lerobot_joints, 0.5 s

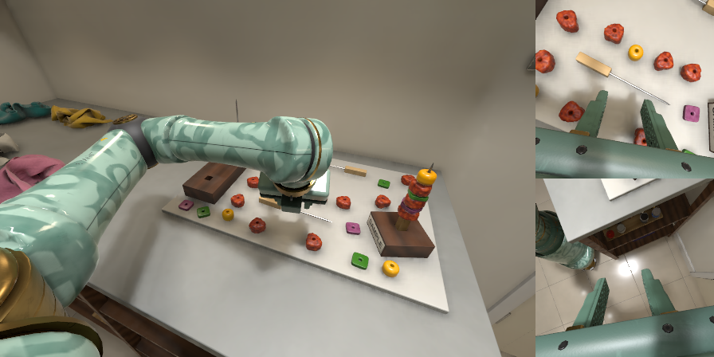R joints 123 53 -81 72 -113 138 -117, 545 -325 248, -4 42 -91, 100 8 0, 44. L joints 97 49 -76 130 114 -138 -26, 499 229 85, 46 23 -86, 46 -89 1, 44. Torso joints 216. Base. Head 38 37. Camera 190 54 403, 63 50 -60, 62 -79 0
{"right_j1.pos": 122.9, "right_j2.pos": 53.4, "right_j3.pos": -80.7, "right_j4.pos": 72.0, "right_j5.pos": -113.2, "right_j6.pos": 137.9, "right_j7.pos": -117.0, "right_grip.pos": 40, "left_j1.pos": 97.0, "left_j2.pos": 48.5, "left_j3.pos": -75.6, "left_j4.pos": 130.4, "left_j5.pos": 114.3, "left_j6.pos": -137.9, "left_j7.pos": -25.8, "left_grip.pos": 40, "t1.pos": 215.7, "forward.pos": 0.0, "left.pos": 0.0, "turn_left.pos": 0.0, "pan.pos": 38.2, "tilt.pos": 36.6}

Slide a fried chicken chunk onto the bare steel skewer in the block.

{"right_j1.pos": 122.9, "right_j2.pos": 53.4, "right_j3.pos": -80.7, "right_j4.pos": 72.1, "right_j5.pos": -113.2, "right_j6.pos": 137.9, "right_j7.pos": -117.0, "right_grip.pos": 40, "left_j1.pos": 103.2, "left_j2.pos": 37.2, "left_j3.pos": -83.6, "left_j4.pos": 127.2, "left_j5.pos": 122.0, "left_j6.pos": -136.7, "left_j7.pos": -12.3, "left_grip.pos": 40, "t1.pos": 215.7, "forward.pos": 0.1, "left.pos": -0.3, "turn_left.pos": 0.0, "pan.pos": 38.1, "tilt.pos": 36.6}
